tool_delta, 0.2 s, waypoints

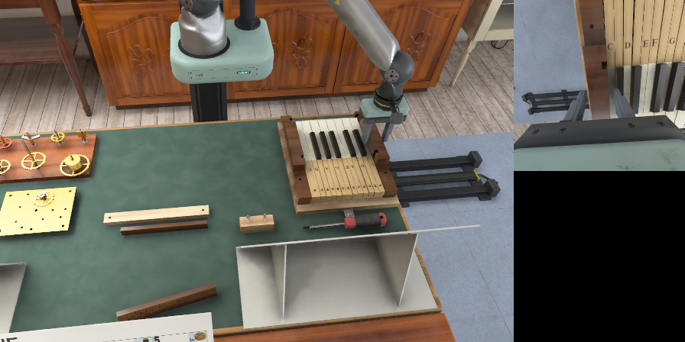R 339 822 820, 0 100 -2, -99 0 -12, 46. Base. Camera 891, 2 76 65, 100 -2 0

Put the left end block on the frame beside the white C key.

R500500500500500500501
